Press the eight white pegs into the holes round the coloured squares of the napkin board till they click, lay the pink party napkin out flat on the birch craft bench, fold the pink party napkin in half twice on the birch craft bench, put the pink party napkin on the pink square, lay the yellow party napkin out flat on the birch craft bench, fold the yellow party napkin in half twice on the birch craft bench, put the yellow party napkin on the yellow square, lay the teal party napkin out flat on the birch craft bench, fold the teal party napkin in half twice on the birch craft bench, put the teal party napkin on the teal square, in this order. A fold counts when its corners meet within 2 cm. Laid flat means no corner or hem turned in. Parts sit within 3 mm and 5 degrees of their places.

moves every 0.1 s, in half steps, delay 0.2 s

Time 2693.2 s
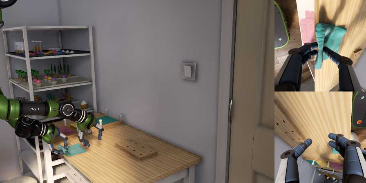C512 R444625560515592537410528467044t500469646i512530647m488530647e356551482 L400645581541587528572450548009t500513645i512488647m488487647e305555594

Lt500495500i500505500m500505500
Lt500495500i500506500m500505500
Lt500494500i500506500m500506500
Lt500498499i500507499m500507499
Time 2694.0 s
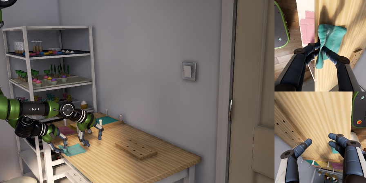C512 R444625560515592537410528467044t500469646i512530647m488530647e356551482 L400645581541587528572450548000t500512647i512495648m488494648e305555594

hold
hold
hold
Lt500485493i500511495m500511495
Lt500482492i500513494m500513494
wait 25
L502492500
L505484503
L507476507498500500500
L510468510498500502500
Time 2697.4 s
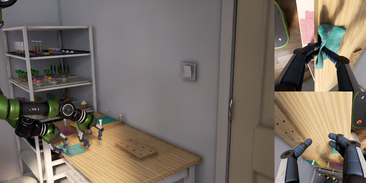C512 R444625560515592537410528467044t500469646i512530647m488530647e356551482 L400644581541587528572450548000t500510647i512494648m488493648e305555594

L512464511
L514460513
L514462513
L516462513498500500500
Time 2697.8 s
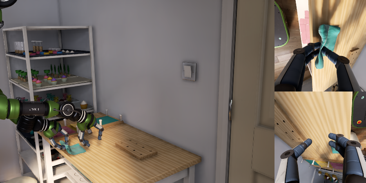C512 R444625560515592537410528467044t500469646i512530647m488530647e356551482 L402639583540587527573451549000t500509647i512494648m488493648e303555595

L518464512498498500500
L518462512
L518462512500498500500
L518462512
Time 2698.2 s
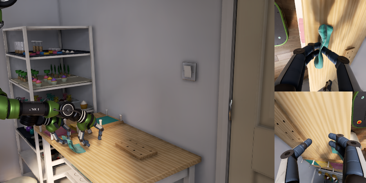C512 R444625560515592537410528467044t500469646i512530647m488530647e356551482 L405633585540588527572452549000t500509647i512494648m488493648e300554595

L520462512500498502500
L520462512
L520462514500496500500
L517462516
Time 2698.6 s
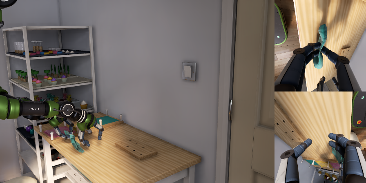C512 R444625560515592537410528467044t500469646i512530647m488530647e356551482 L409627587539588527572453550000t500509647i512494648m488493648e300554594

L516460513500496500500
L514460513
L514460513500498500500
L514460513500496500500
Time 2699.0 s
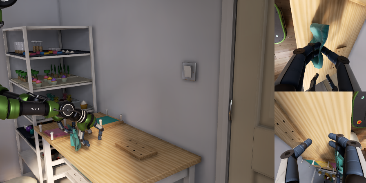C512 R444625560515592537410528467044t500469646i512530647m488530647e356551482 L412620589538588527572453552000t500509647i512494648m488493648e300555594

L514460513
L514460513498496498500
L514462513498496498500
L514462513
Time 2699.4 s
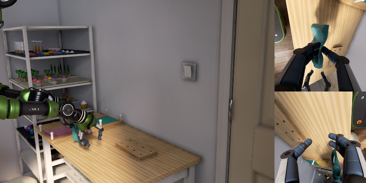C512 R444625560515592537410528467044t500469646i512530647m488530647e356551482 L414614592538588528571453553000t500509647i512494648m488493648e300555593

L514462513500496500500
L514462513500496500500
L514462513
L512462513498496498500
